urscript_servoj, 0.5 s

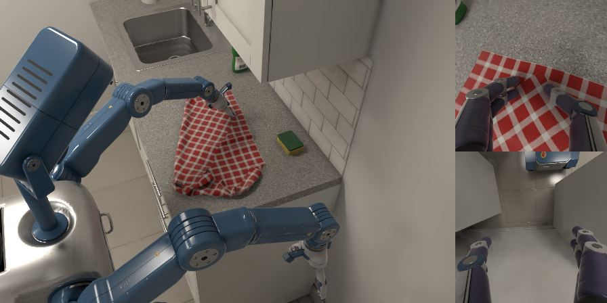R joints 131 0 65 0 -64 -90, 659 -225 1015, 0 0 -100, 0 100 0, 126, tips 0 -75 146, 12 74 147, -12 74 147. L joints 112 32 47 -12 -27 74, 751 575 937, 53 23 -81, 19 -97 -15, 39, tips 0 29 146, 12 -27 147, -12 -28 146. Torso joints 717. Camera 253 -686 2095, 25 65 -72, 93 -38 -2
servoj([2.2790, -0.0005, 1.1368, 0.0005, -1.1257, -1.5702]) # right
rq_move(0) # right
set_thumb([0.000, -0.075, 0.146]) # right
set_index([0.012, 0.074, 0.147]) # right
set_middle([-0.012, 0.074, 0.147]) # right
servoj([1.9614, 0.5526, 0.8129, -0.2038, -0.4654, 1.2857]) # left
rq_move(176) # left
set_thumb([0.000, 0.029, 0.146]) # left
set_index([0.012, -0.027, 0.147]) # left
set_middle([-0.012, -0.028, 0.146]) # left
set_torso([0.717])

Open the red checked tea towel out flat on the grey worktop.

servoj([2.2780, -0.0001, 1.1354, 0.0004, -1.1262, -1.5704]) # right
servoj([1.9465, 0.5731, 0.7327, -0.0818, -0.6238, 1.2060]) # left
rq_move(97) # left
set_thumb([0.000, 0.048, 0.146]) # left
set_index([0.012, -0.047, 0.147]) # left
set_middle([-0.012, -0.047, 0.146]) # left
